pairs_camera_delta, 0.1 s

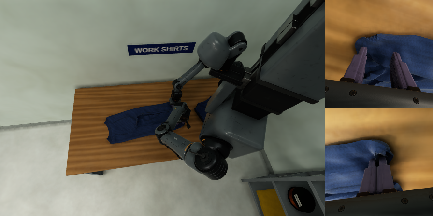R 101 -23 1423, -9 44 89, 96 -19 19, 5. L 154 129 1328, -9 44 89, -96 19 -19, 42. Base. Camera 1271, 8 -44 -89

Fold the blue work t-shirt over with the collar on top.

R: position x=-1 y=+3 z=+4 rotation rx=+0.1 ry=+0.1 rz=+0.0 grip=+1 | L: position x=-1 y=+3 z=+3 rotation rx=-0.1 ry=+0.0 rz=+0.0
